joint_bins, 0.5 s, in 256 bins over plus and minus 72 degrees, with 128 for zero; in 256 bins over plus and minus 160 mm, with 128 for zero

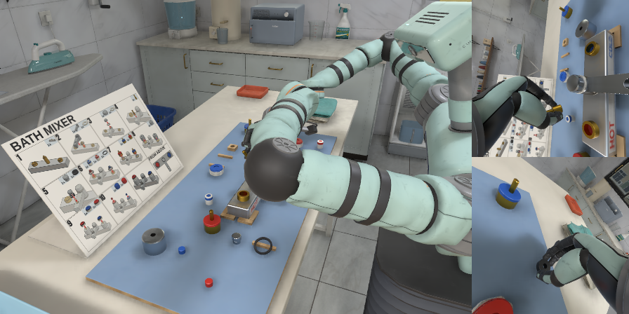R joints 121 87 -115 116 -143 90 -96, 546 -379 39, 0 0 -100, 62 -79 0, 17, tips 13 24 104, 20 55 105, 5 54 105. L joints 116 53 -77 116 92 -95 77, 548 47 148, 26 31 -91, -80 59 -3, 3, tips 13 -27 104, 14 -50 106, 5 -37 56. Torso joints 130. Base. Camera 264 759 587, 36 -79 -50, -92 -40 -3

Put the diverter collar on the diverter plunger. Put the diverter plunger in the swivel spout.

128 128 128 128 128 128 128 8 128 128 128 128 128 128 128 128 128 146 107 111 141 131 99 157 0 128 128 128 128 128 128 128 128 128 128 128 128 128
